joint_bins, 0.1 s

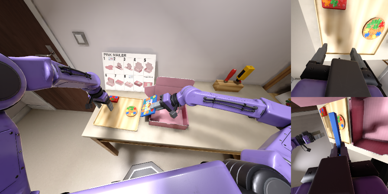R joints 105 77 68 134 -64 -41 77, 422 -111 158, 26 72 -65, -21 -61 -76, 12. L joints 143 -6 5 99 20 -52 -9, 512 178 105, -2 -4 -100, -43 -90 5, 77. Torso joints 707. Base. Camera 126 -14 619, 63 -11 -77, -17 -99 0

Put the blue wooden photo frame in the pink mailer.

129 136 128 128 137 120 122 17 130 125 128 129 128 128 130 222 128 128 128 128
